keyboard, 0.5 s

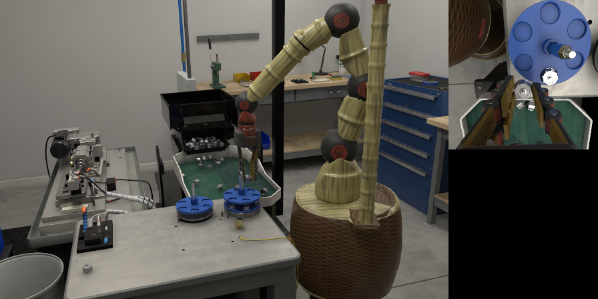R 68 577 1463, 0 100 1, -96 0 -26, 26. Base. Camera 690, -1 31 95, 100 4 0

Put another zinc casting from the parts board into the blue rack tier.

> d5 f13 s29 x26
